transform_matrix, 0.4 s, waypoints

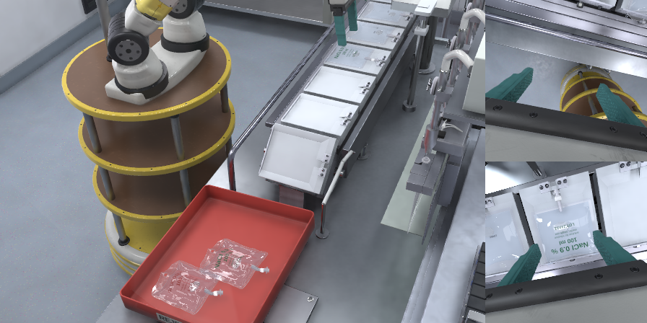R 648 181 254, 17 0 -98, -1 -100 0, 90. L 448 344 308, 0 0 -100, 0 -100 0, 110. Camera 1103 -1305 1071, -38 66 -65, 89 46 -6
right matrix: 0.985 -0.006 0.173 0.648 -0.006 -1.000 -0.004 0.181 0.173 0.003 -0.985 0.254; gripper: 0.090
left matrix: 1.000 0.000 -0.002 0.448 0.000 -1.000 0.000 0.344 -0.002 0.000 -1.000 0.308; gripper: 0.110

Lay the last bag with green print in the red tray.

right matrix: 0.984 -0.004 0.175 0.649 -0.005 -1.000 0.000 0.183 0.175 -0.001 -0.985 0.254
left matrix: 1.000 0.000 -0.001 0.448 0.000 -1.000 0.000 0.343 -0.001 0.000 -1.000 0.308
